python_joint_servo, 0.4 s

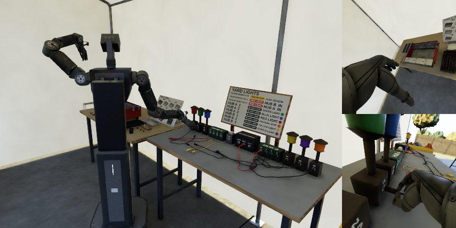R joints 15 13 47 61 -57 -68 127, 308 -654 861, 17 -51 -84, -85 -50 13, 0, tips 15 30 90, 16 45 91, 5 37 57, -9 34 51, -18 33 45. L joints -8 131 35 97 117 -70 29, 479 306 1465, 0 0 -100, -100 0 0, 81, tips 13 10 103, 18 -89 104, 3 -90 105, -11 -90 102, -24 -88 86. Torso joints 890. Base. Camera -1617 -315 1570, 96 -6 -28, -6 -100 0
right.servo_j([0.258, 0.220, 0.826, 1.062, -1.001, -1.188, 2.214])
right.gripper.move(0.000)
right.move_thumb(0.015, 0.030, 0.090)
right.move_index(0.016, 0.045, 0.091)
right.move_middle(0.005, 0.037, 0.057)
right.move_ring(-0.009, 0.034, 0.051)
right.move_little(-0.018, 0.033, 0.045)
left.servo_j([-0.144, 2.282, 0.603, 1.696, 2.034, -1.225, 0.514])
left.gripper.move(0.081)
left.move_thumb(0.013, 0.010, 0.103)
left.move_index(0.018, -0.089, 0.104)
left.move_middle(0.003, -0.090, 0.105)
left.move_ring(-0.011, -0.090, 0.102)
left.move_little(-0.024, -0.088, 0.086)
torso.move(0.890)
base.move(0.000, 0.000, 0.000)

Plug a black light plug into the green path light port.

right.servo_j([0.259, 0.222, 0.825, 1.057, -1.001, -1.187, 2.215])
right.gripper.move(0.001)
right.move_thumb(0.015, 0.034, 0.088)
right.move_index(0.017, 0.040, 0.089)
right.move_middle(0.005, 0.038, 0.053)
right.move_ring(-0.009, 0.035, 0.049)
right.move_little(-0.018, 0.034, 0.044)
